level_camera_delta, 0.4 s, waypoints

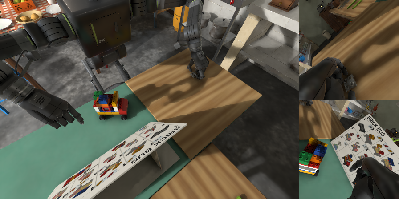R -274 430 209, 0 100 0, 94 0 -33, 52, tips 15 1 124, 15 93 125, 7 44 74, -10 41 66, -21 39 60. L 244 582 541, 0 100 0, -51 0 86, 26, tips 16 -18 107, 16 -75 108, 6 -44 74, -10 -40 66, -21 -39 60. Base. Camera 592, 0 84 55, 100 1 0

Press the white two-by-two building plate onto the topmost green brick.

R500500500500500500499t500500500i500501500m500500500l500500500 L501499500499499501482t501489500i501512500m500500500r500500499l500500500 B500500500
